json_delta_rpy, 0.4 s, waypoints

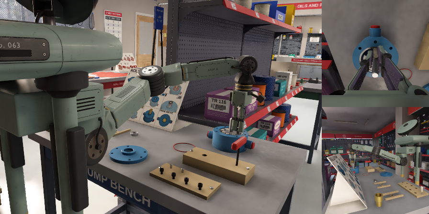R 798 -235 94, 0 0 -100, -100 1 0, 11. Base. Camera -161 -561 399, 78 58 -24, 61 -79 3

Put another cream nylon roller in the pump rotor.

{"arm": {"position": {"x": 0.0, "y": 0.1, "z": -9.8}, "rotation": {"roll": -0.1, "pitch": 0.0, "yaw": 0.0}, "grip": 0.00}}
